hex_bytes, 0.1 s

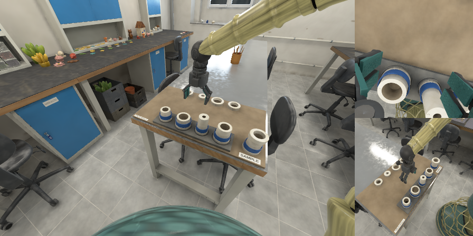R 101 382 579, 1 100 1, 88 0 -47, 103. Base. Camera 1401, 0 67 74, 100 0 0

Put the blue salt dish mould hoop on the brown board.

6F27A182F80080080014D800800800
